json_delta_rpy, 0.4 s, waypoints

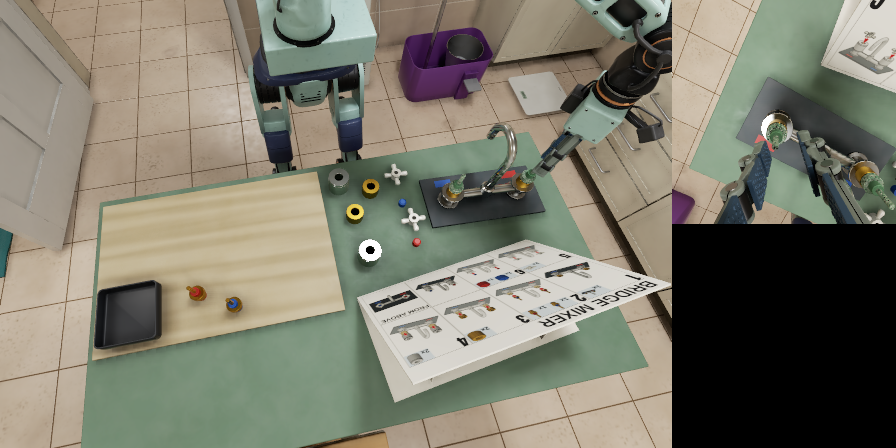R 498 428 1038, 1 -1 -100, 66 -75 1, 33. Base. Camera 804 -84 1639, -39 8 -92, 20 98 1

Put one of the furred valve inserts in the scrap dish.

{"arm": {"position": {"x": -8.9, "y": 4.9, "z": -0.3}, "rotation": {"roll": 0.4, "pitch": 0.2, "yaw": 0.8}}, "base": {"forward": 0.1, "left": -0.2, "turn_left": 0.0}}
